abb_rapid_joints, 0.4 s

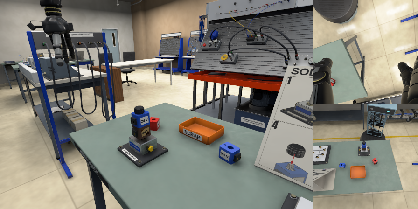R joints -25 16 23 108 -8 57 -36, 472 413 1091, 0 0 -100, 4 100 0, 152, tips 0 -93 176, 30 118 163, 0 90 178, -30 118 163. Torso joints 471. Camera 574 -483 1135, 34 88 -33, 93 -37 -4
MoveAbsJ [-25.3,16.3,23.4,107.7,-7.6,57.5,-35.7], vmax, fine, tool0;
g_MoveTo 152.3;
Set_thumb [0.0,-92.6,176.0];
Set_index [30.3,118.3,162.6];
Set_middle [0.0,90.1,178.2];
Set_ring [-30.3,118.3,162.6];
Set_torso [471.1];

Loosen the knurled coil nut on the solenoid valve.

MoveAbsJ [-19.2,13.9,20.9,111.1,-5.8,55.9,-40.7], vmax, fine, tool0;
Set_thumb [0.0,-92.3,176.1];
Set_index [30.3,124.5,157.0];
Set_ring [-30.3,124.5,157.0];
